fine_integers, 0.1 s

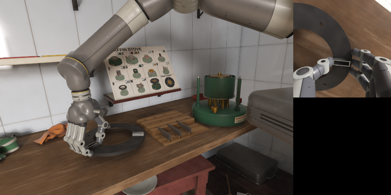R 329 628 52, 3 -3 -100, -75 67 -4, 47, tips 0 -35 176, 30 32 178, 0 36 178, -30 32 178. Base. Camera -228 487 355, 96 -12 -25, -14 -99 -6
32938,62805,5181,-12761,28512,-608,4709,0,-3477,17553,3034,3211,17754,0,3561,17807,-3034,3194,17768,0,0,0

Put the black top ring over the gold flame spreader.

32855,62650,6553,-12745,28484,-765,3202,0,-1473,16933,3034,2373,17587,0,2203,17541,-3034,2373,17613,-12,-1,1
